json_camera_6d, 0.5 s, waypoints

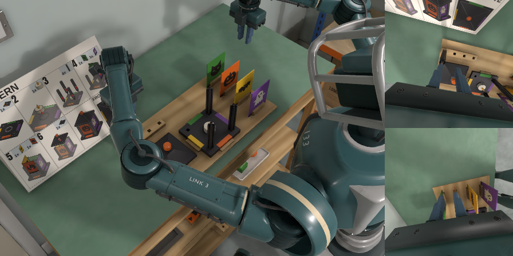R 175 -303 1323, 1 61 79, 71 55 -43, 22. L -189 -43 1141, 1 61 79, 70 -57 43, 30. Base. Camera 1050, -1 -61 -79
{"right": {"position": [0.175, -0.303, 1.323], "rotation": [0.701, -0.566, 0.433, 0.713, 0.553, -0.432], "gripper": 0.022}, "left": {"position": [-0.189, -0.043, 1.141], "rotation": [-0.711, -0.555, 0.432, 0.703, -0.570, 0.425], "gripper": 0.030}, "base": [0.000, 0.000, 0.000]}

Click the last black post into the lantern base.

{"right": {"position": [0.175, -0.303, 1.323], "rotation": [0.701, -0.566, 0.433, 0.713, 0.552, -0.432], "gripper": 0.022}, "left": {"position": [-0.207, -0.027, 1.147], "rotation": [-0.711, -0.554, 0.434, 0.703, -0.564, 0.432], "gripper": 0.030}, "base": [0.000, 0.000, 0.000]}
